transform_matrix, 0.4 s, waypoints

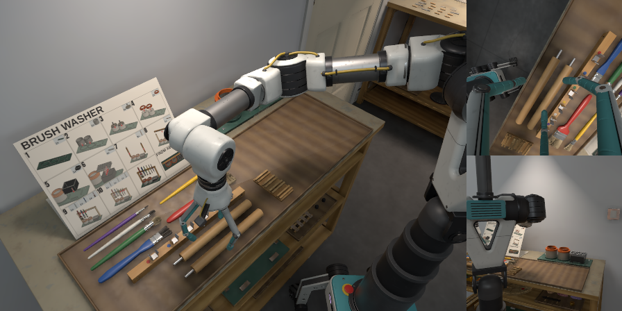R 577 37 96, 0 0 -100, 72 -69 0, 92, tips 0 -52 199, 45 26 199, -46 27 199. Base. Camera 532 499 851, 0 -70 -72, -100 -2 2
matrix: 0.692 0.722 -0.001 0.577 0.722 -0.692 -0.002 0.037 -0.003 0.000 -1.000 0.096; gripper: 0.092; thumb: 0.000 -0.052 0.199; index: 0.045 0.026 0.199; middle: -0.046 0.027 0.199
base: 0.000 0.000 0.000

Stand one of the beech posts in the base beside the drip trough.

matrix: 0.692 0.722 -0.001 0.576 0.722 -0.692 -0.001 0.038 -0.002 0.000 -1.000 0.076; gripper: 0.057; thumb: 0.000 -0.032 0.199; index: 0.028 0.016 0.199; middle: -0.030 0.017 0.199
